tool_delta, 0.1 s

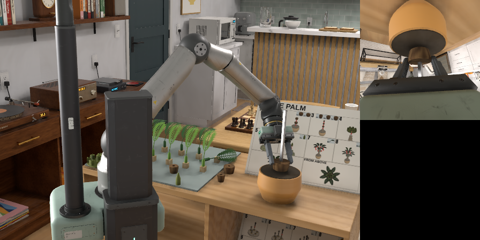R 348 550 1409, 10 72 -69, 99 0 14, 55. Base. Camera 686, 0 28 96, 100 -2 0

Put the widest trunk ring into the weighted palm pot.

R504500504500500500490 B500500500
